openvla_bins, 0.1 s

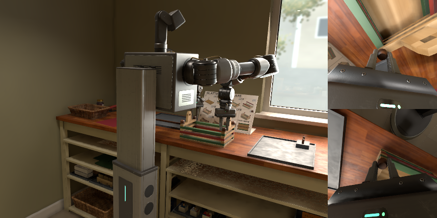R 357 116 1519, -2 98 19, -99 0 -11, 27. L 216 55 1812, -3 98 20, -97 2 -25, 27. Base. Camera 515, 3 -98 -19

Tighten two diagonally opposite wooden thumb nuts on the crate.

128 128 128 127 150 132 95 128 128 128 127 150 132 94 128 128 128
